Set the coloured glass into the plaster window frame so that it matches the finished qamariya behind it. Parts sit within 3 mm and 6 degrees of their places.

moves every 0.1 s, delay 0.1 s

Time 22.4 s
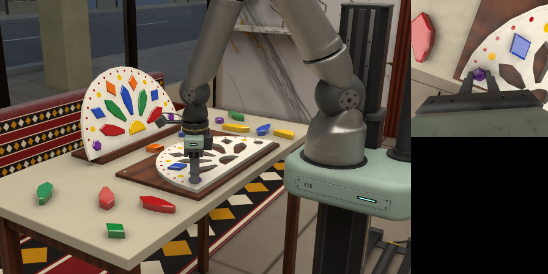C518 R493621530500600494500506600028e534483523

R500501500500500500515
R500501500500500500509
hold
hold
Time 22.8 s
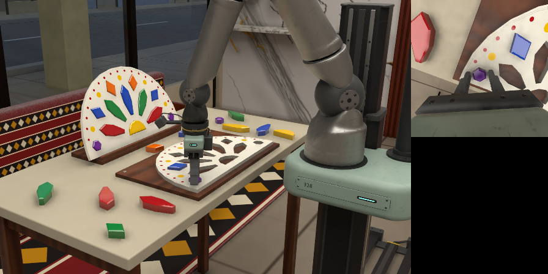C518 R493622530500600494500506600037e534483523

R500498500
R500494500
R498490498500501500500
R495486495500503500500
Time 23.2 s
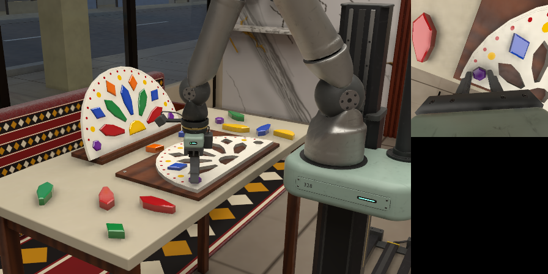C518 R493619530500600494501506600037e536482523

R490486488500506500519
R483488480500510500500
R476492473500514500500
R471497468500516500500
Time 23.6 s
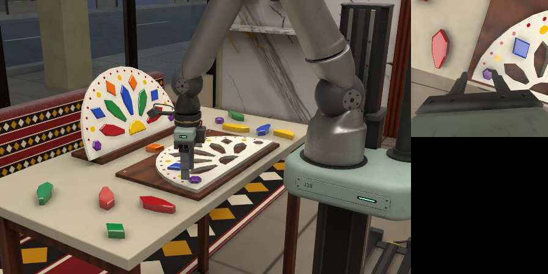C518 R486614522499600494515506599056e538481516

R470502466500517500500
R470505467500517500500
R474508471500515500500
R480511477500511500500
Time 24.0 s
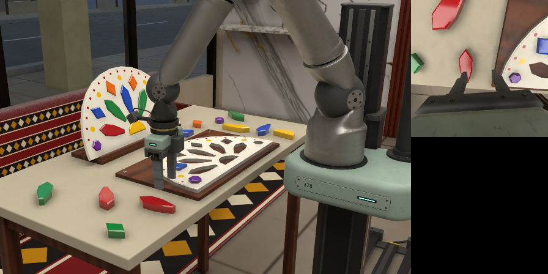C518 R472616509498600495540505592056e532488505

R487511485500507501500
R494508493500504501500
R498505498
hold
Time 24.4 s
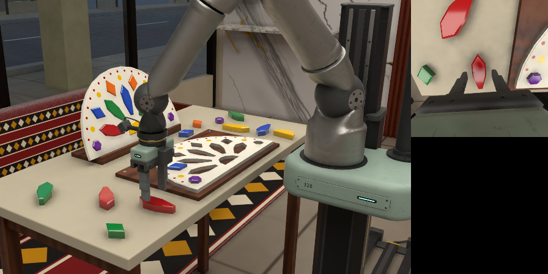C518 R468619505497600495546505589056e528491502

hold
hold
hold
R500504500
R499508500500501500500
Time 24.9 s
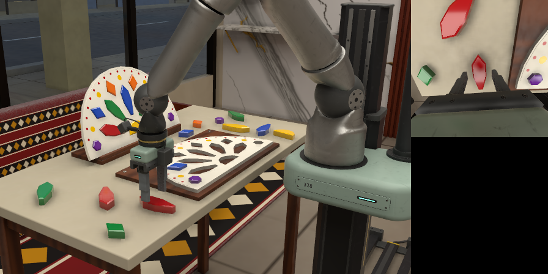C518 R468620505497600495546505589056e528492502

R499511500
R499510500
R500506500
R500502500
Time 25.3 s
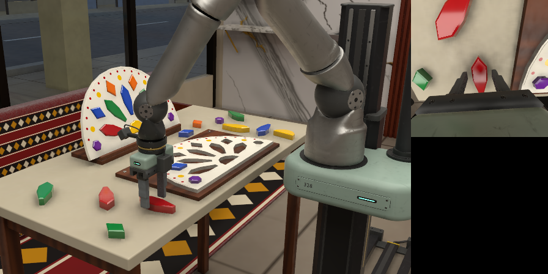C518 R468624505497600495547505588056e525494501

hold
R500500500500500500471
hold
hold
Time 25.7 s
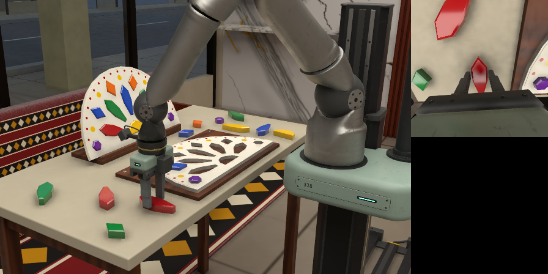C518 R468624505497600496547505588035e525494501

hold
R500499500
R500490500
R500481501
R502477503
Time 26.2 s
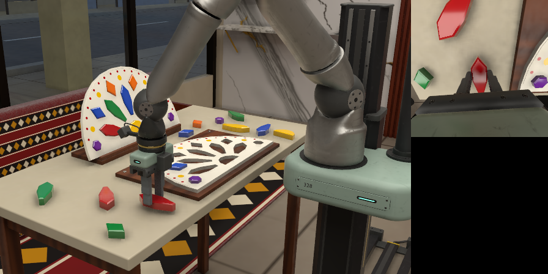C518 R468620505497600495547506588035e528492502

R503478506
R502486504
hold
R500500500
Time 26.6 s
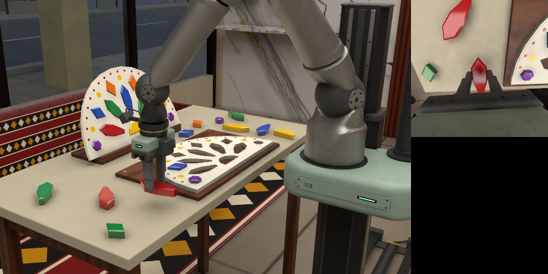C518 R469614507497600495547505588035e532488503

hold
hold
R501498502500501500500
R504497506500503500500
R510496515500506500500
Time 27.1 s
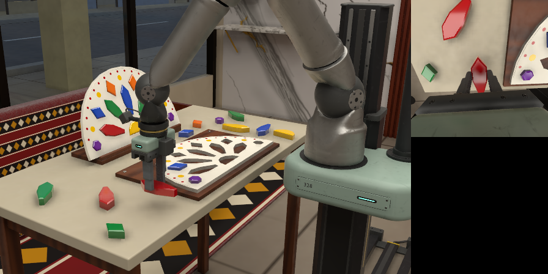C518 R469614508497600496548505588035e532488504

R516495526500510500500
R522495535499514500500
R526497540500517500500
R527499543500518499500
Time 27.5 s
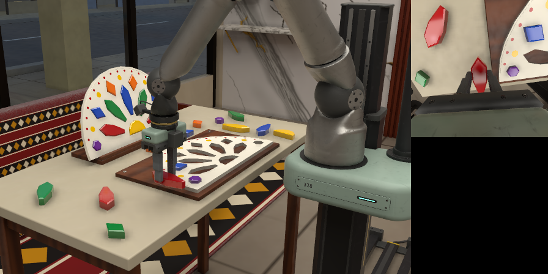C518 R477612521496600495562506578035e537483510

R527500544500518499500
R527500545500518500500
R528500544500518500500
R528500544501518500500
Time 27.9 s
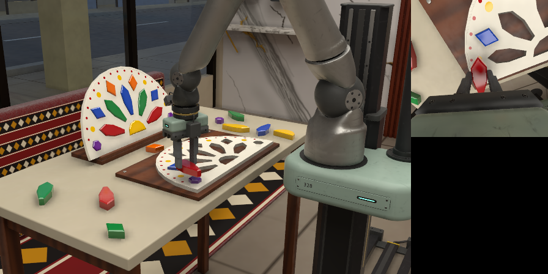C518 R489612542495600496581506558035e539480519

R528499545501518499500
R528498545500518499500
R527499545500518500500
R528499544500518500500
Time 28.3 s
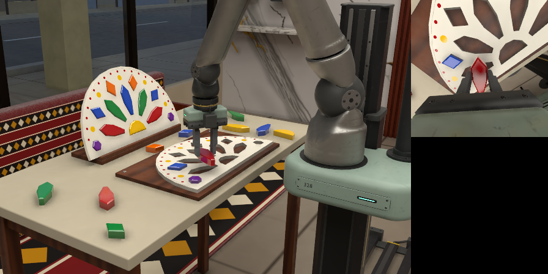C518 R502612563495600498594506533035e541479528

R528499545501518500500
R528500545501518500500
R528500544500518500500
R527502543500518499500
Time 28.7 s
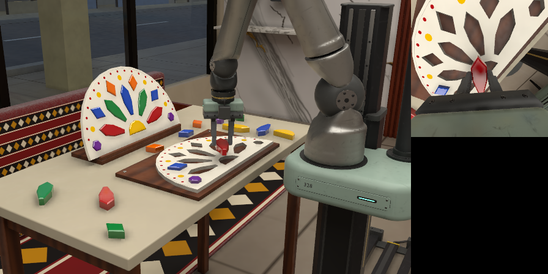C518 R515612584494600500600506506035e540479537

R526505541500517499500
R521509534500514500500
R515510525500510500500
R508509513501505500500
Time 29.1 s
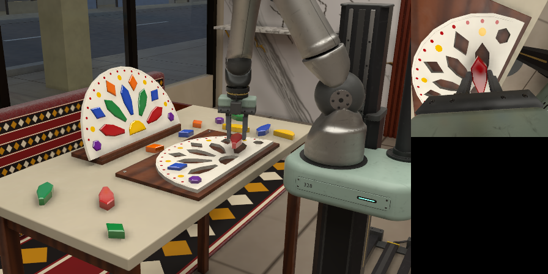C518 R526615601495600501598505482035e536484548

R504507505501502500500
hold
hold
hold
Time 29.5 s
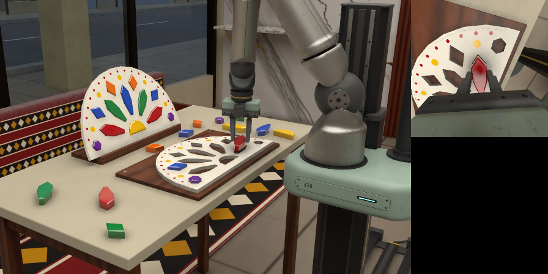C518 R527617603495600502598505479035e535485550

hold
R500501500
R500503500
R500506500
R500508500
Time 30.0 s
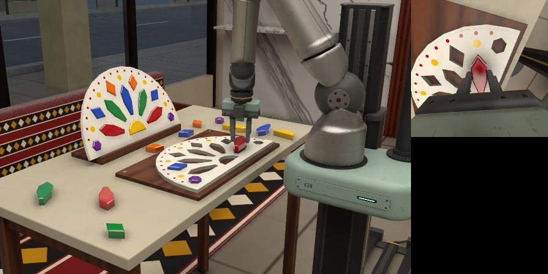C518 R527618603495600502598505479035e534485551

R500508500
R500507500
R500504500
hold
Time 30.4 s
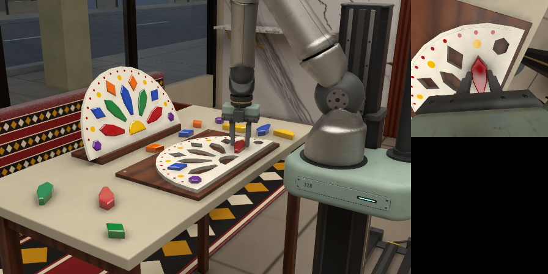C518 R527621603495600502598505479035e533487553

hold
R500501500499500500514
R500501500499500500509
hold
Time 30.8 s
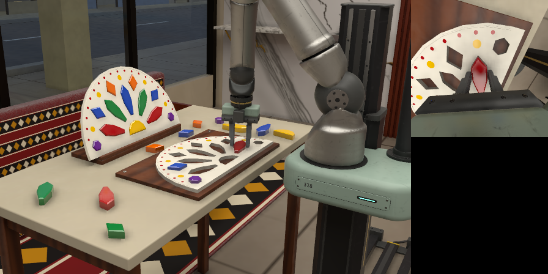C518 R527621603495600501598505479049e533487553

hold
R500498500
R500494500
R500490502
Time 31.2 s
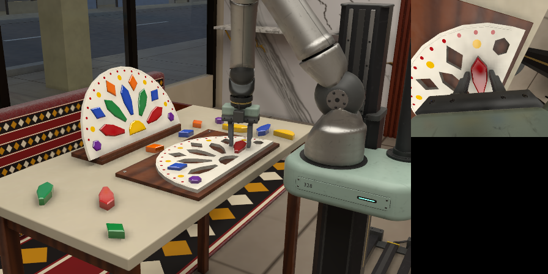C518 R527621603495600501598505479044e533486553

R499486507501499500500
R496485516500496500505
R495488528500494500500
R494493539500492500500
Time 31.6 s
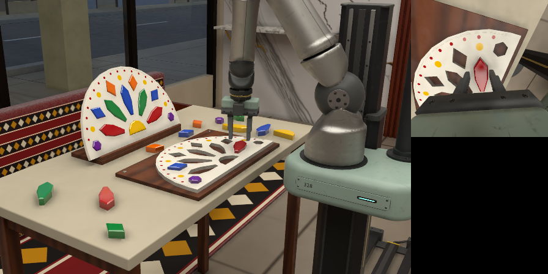C518 R526615608495600501598505483049e534486552

R493497545500490500500
R492500548500489500500
R491500549500489500500
R491500550500489500500
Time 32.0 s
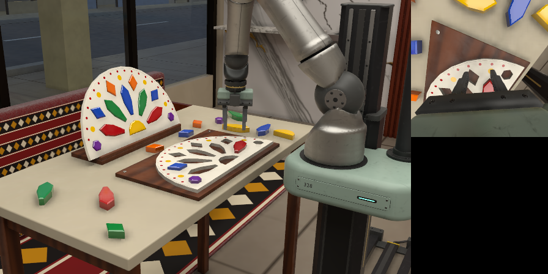C518 R522614628495600500600505498049e530493564

R492501549500489501500
R492501549501489501500
R492500549501490500500
R491500549500490500500
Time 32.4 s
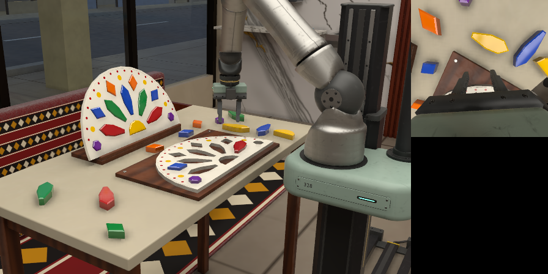C518 R518614649495600499599505515049e529503578

R492500549500489501500
R492502549501489501500
R492504548501490500500
R493508541501491500500
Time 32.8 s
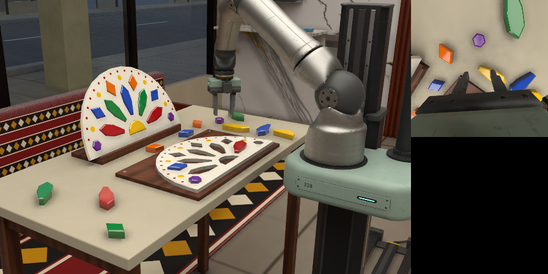C518 R514614670495600498595506531049e530516592

R495511532501493500500
R497511520500495501500
R498509510
R499505504
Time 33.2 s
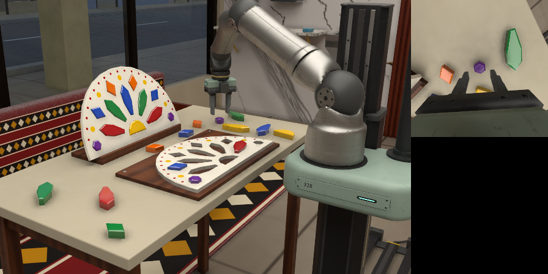C518 R512619682495600497592506540049e532526600

R499502501501500500500
hold
hold
hold
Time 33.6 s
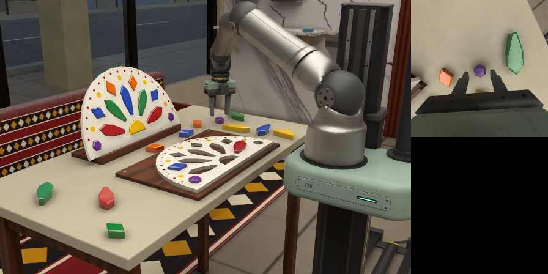C518 R512620683495600498592506540049e531526600

R500504500500498500500
R500509500500497500500
R501511501500497500500
R501510501
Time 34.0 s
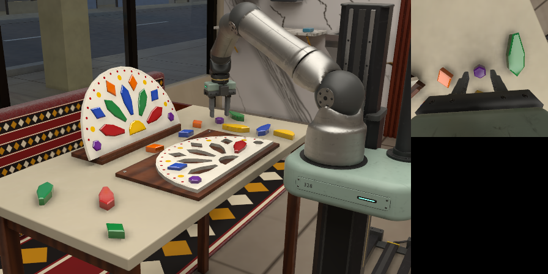C518 R512622682495600498590506543049e532528601

R500506500
R499502500
hold
hold
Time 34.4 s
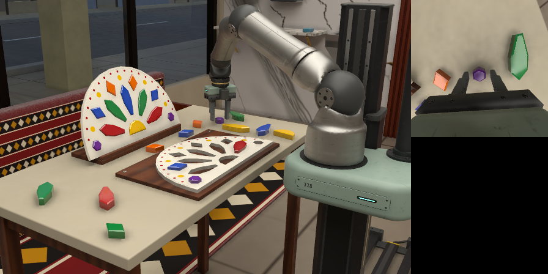C518 R512624683495600498590506543049e531529601

R500500500500500500471
hold
hold
hold
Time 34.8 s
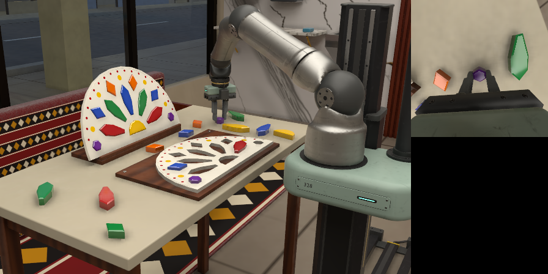C518 R512624683495600498590506543028e531529601

R500498500
R500490500
R500481500500500500490
R501476497
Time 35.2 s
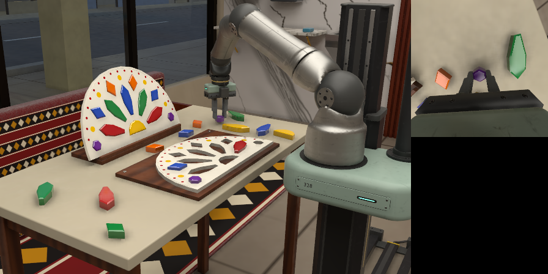C518 R512620683495600498590506543028e532526600

R502478493
R502486495
hold
hold
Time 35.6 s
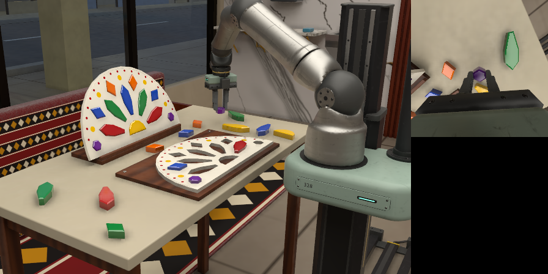C518 R512614681495600498590506544028e532522598

hold
R501499497
R503498493
R507495483
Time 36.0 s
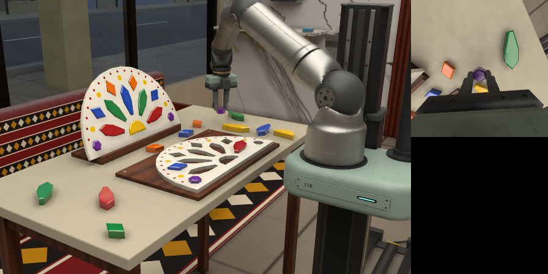C518 R513614679495600498590506544028e532520597

R512494472500499500500
R516495461e498468473
R519498454499499499500e500467470
R519499450499498499500
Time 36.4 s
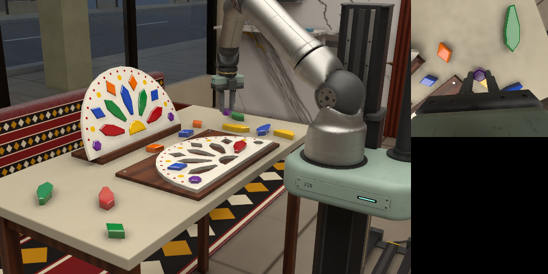C518 R520612663495600498589506545028e532507586

R521499449
R521499449500499500500
R521499450500499500500
R521500450499498500500
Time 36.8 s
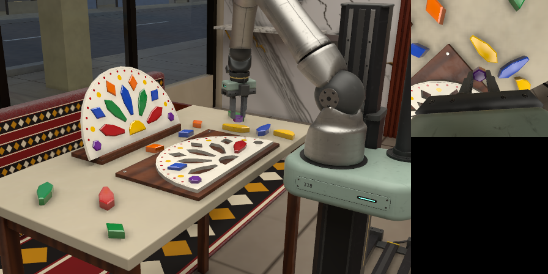C518 R529612641495600498588506547028e538493574

R520501450
R520502451499499499500
R518505454
R515508463500499500500
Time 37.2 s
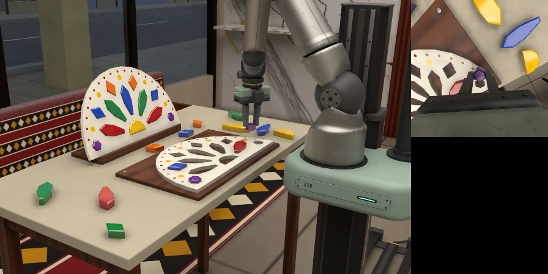C518 R538613619495600498587505548028e545484564

R511510473500499500500
R507510485
R503507494
R501504499
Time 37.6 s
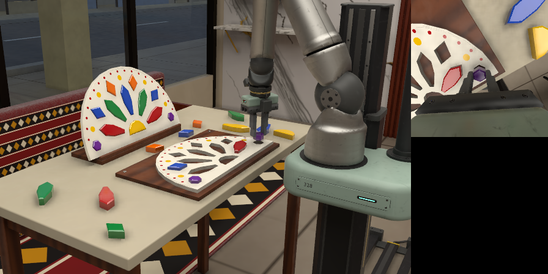C518 R541617612495600498587505549028e546483563

hold
hold
hold
R500501500
R500503500
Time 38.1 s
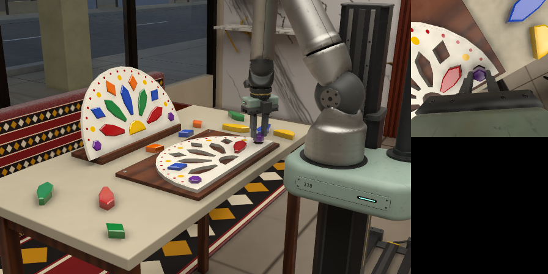C518 R541617612495600498587505549028e546483564

R500506500
R500508500
R500508500
R500507500
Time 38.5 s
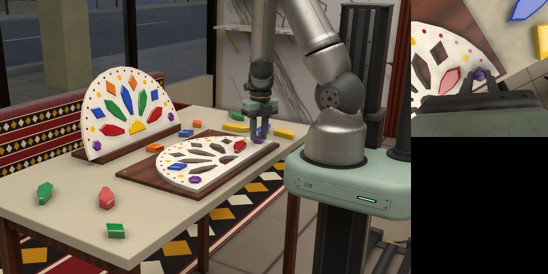C518 R541620612495600497587505549028e545485566

R500504500
hold
R500501500
hold
R500501500500500500514
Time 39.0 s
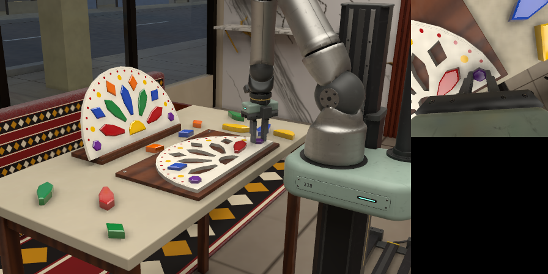C518 R541621612495600498587506549028e545485567

R500501500500500500509
hold
hold
hold
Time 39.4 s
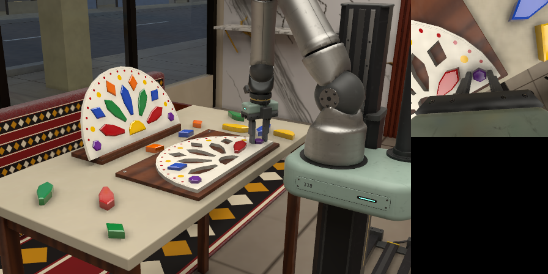C518 R541622612495600498587506549037e545485567

R500496500
R501492501
R504487504500499500500
R508485509500497500523
